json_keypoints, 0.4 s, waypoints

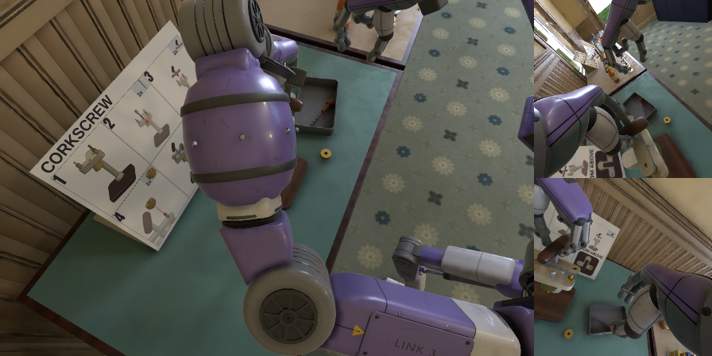R 469 -152 313, 0 0 -100, 98 -20 0, 39, tips 15 20 124, 24 74 125, 7 74 125, -10 40 66. L 547 3 301, 0 0 -100, -7 100 0, 15, tips 15 -31 124, 24 -61 125, 6 -62 125, -10 -43 56. Camera 375 330 702, 25 -40 -88, -87 -48 -3
{"right": {"points": [468.7, -151.2, 433.3, 439.5, -145.8, 313.3, 497.6, -157.5, 313.3], "thumb": [14.7, 19.7, 124.1], "index": [23.6, 74.1, 125.4], "middle": [6.8, 73.9, 125.4], "ring": [-9.7, 40.3, 65.9]}, "left": {"points": [546.9, 2.5, 421.4, 546.0, 20.3, 301.4, 548.5, -15.1, 301.3], "thumb": [15.3, -31.3, 123.8], "index": [23.7, -61.5, 125.1], "middle": [5.8, -62.0, 124.5], "ring": [-10.2, -43.3, 55.8]}}

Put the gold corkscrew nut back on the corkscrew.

{"right": {"points": [468.6, -151.2, 433.4, 439.4, -145.8, 313.4, 497.6, -157.4, 313.4], "thumb": [14.9, 20.1, 124.2], "index": [23.6, 73.4, 125.4], "middle": [6.8, 74.0, 125.3], "ring": [-9.7, 40.3, 66.0]}, "left": {"points": [542.3, 0.9, 418.9, 545.4, 13.8, 299.2, 546.9, -6.6, 298.8], "thumb": [20.1, -63.3, 109.7], "index": [20.8, -43.8, 118.1], "middle": [5.2, -47.6, 118.3], "ring": [-10.2, -43.4, 55.9]}}
